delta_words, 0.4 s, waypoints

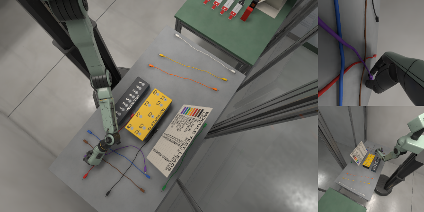R -448 1273 -40, -78 61 9, -15 -4 -99, 3, tips 20 42 148, 21 73 151, 8 55 76, -14 51 67. Base. Camera 1289, 0 98 22, 100 0 0

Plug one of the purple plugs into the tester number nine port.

R up 1 open 14t500488500i499510499m500497505r500499506 B500500501
